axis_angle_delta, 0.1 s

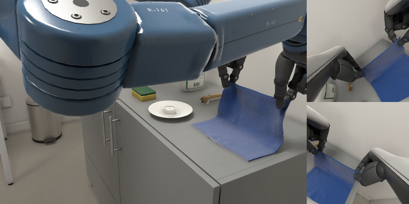R 755 -511 132, -2 21 -98, 100 8 0, 0, tips 21 59 174, 23 81 176, 9 64 89, -14 61 80, -31 59 72. L 757 -304 130, 0 -3 -100, -99 11 0, 0, tips 22 -55 178, 24 -76 179, 9 -64 89, -14 -60 79, -31 -60 72. Camera 133 -970 412, 44 82 -37, 88 -47 0

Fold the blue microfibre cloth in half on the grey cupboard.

right position: -0.4 0.0 0.0; rotation: 0.00 -1.00 0.00 1.1; thumb: 0.2 0.6 -0.2; index: 0.1 -0.6 -0.2; middle: 0.0 0.0 0.0; ring: 0.0 0.0 0.0; little: 0.0 0.0 0.1
left position: -0.5 0.0 -0.1; rotation: -0.23 -0.97 -0.01 1.0; thumb: 0.0 -1.9 -0.6; index: 0.2 1.7 -0.6; middle: 0.0 0.0 0.0; ring: 0.0 0.0 0.0; little: 0.1 0.0 0.0
